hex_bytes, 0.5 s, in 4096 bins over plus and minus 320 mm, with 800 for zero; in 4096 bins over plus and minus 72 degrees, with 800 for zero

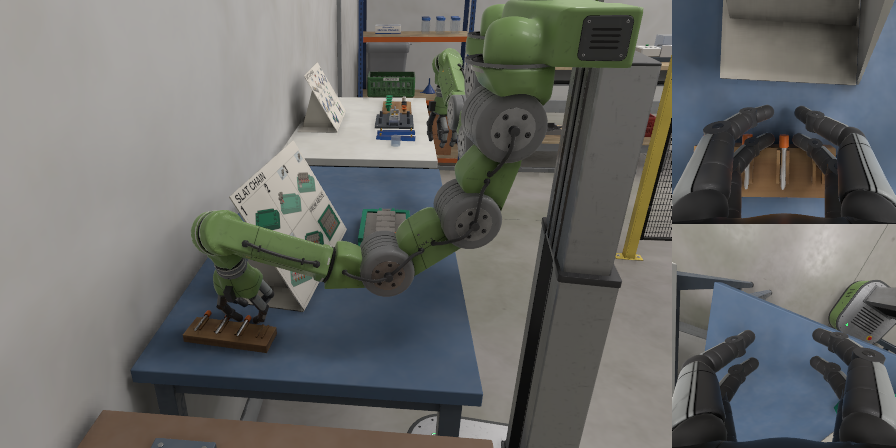R 351 507 1728, 0 100 0, 29 0 -96, 64, tips 18 -40 147, 18 40 147, -18 40 147, -18 -40 147. L -194 639 926, 9 92 38, 98 0 -22, 22, tips 18 19 146, 18 -19 146, -18 -19 146, -18 19 147. Base. Camera 672, -1 43 90, 100 2 0

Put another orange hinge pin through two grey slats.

8008008008008008007E68008008008008008008008008008008008008037FF7FC800800800D818008058088007FD8068007F8806800808806800800800
